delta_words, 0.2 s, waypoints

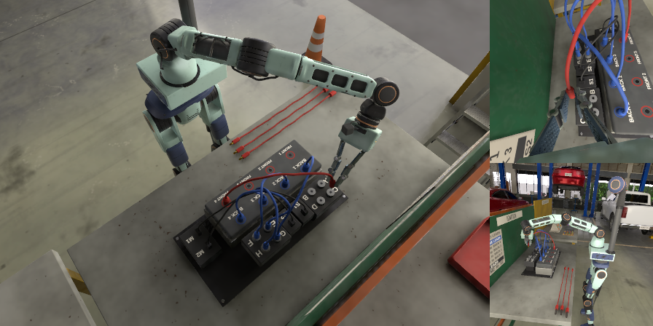R 266 879 449, -34 79 -52, -77 8 63, 16. Base. Camera 1161, -1 87 50, 100 1 0

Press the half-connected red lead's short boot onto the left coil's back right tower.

R left 2 down 34 near 2 tipnear 3 ccw 3 tipleft 5 close 8 B500500500
